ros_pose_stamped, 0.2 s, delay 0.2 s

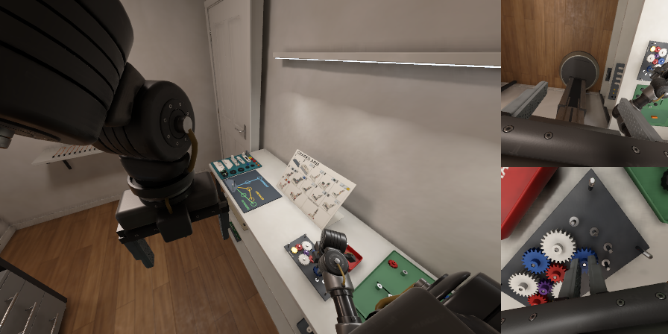R 334 -440 35, 0 0 -100, -92 40 0, 13. L 316 -1 537, 0 0 -100, 0 -100 0, 110. Base. Head -23 34. Camera 132 -34 799, 76 -32 -57, -39 -92 0
right_pose: {position: {x: 0.3339, y: -0.4398, z: 0.0345}, orientation: {x: 0.547, y: -0.837, z: 0.000, w: 0.000}}
right_gripper: {position: 0.0127}
left_pose: {position: {x: 0.3164, y: -0.0012, z: 0.5366}, orientation: {x: 1.000, y: 0.001, z: 0.000, w: 0.000}}
left_gripper: {position: 0.1100}
base: {forward: 0.0000, left: 0.0000, turn_left: 0.000}
head: {pan: -0.399, tilt: 0.601}

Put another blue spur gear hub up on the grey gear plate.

right_pose: {position: {x: 0.3338, y: -0.4399, z: 0.0346}, orientation: {x: 0.547, y: -0.837, z: 0.000, w: 0.000}}
right_gripper: {position: 0.0277}
left_pose: {position: {x: 0.3164, y: -0.0014, z: 0.5366}, orientation: {x: 1.000, y: 0.001, z: 0.000, w: 0.000}}
base: {forward: -0.0001, left: 0.0000, turn_left: 0.000}
